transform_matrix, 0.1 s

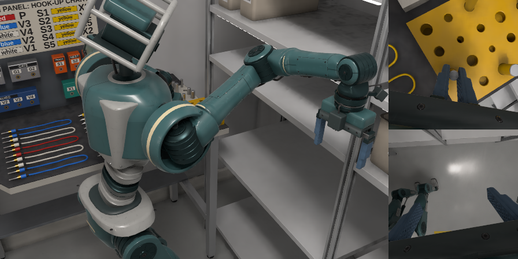R 317 -490 366, 0 0 -100, 0 -100 0, 110. L 366 318 71, 34 26 -91, 61 -79 0, 14. Base. Camera -423 -935 936, 49 68 -54, 81 -59 -1
right matrix: 1.000 0.000 0.000 0.317 0.000 -1.000 0.000 -0.490 0.000 0.000 -1.000 0.366; gripper: 0.110
left matrix: 0.716 0.612 0.336 0.366 0.555 -0.791 0.258 0.318 0.424 0.002 -0.906 0.071; gripper: 0.014
base: 0.000 0.000 0.000

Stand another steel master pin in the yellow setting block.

right matrix: 1.000 0.000 0.000 0.317 0.000 -1.000 -0.001 -0.490 0.000 0.001 -1.000 0.365
left matrix: 0.716 0.611 0.337 0.366 0.554 -0.792 0.257 0.318 0.424 0.002 -0.906 0.062; gripper: 0.028
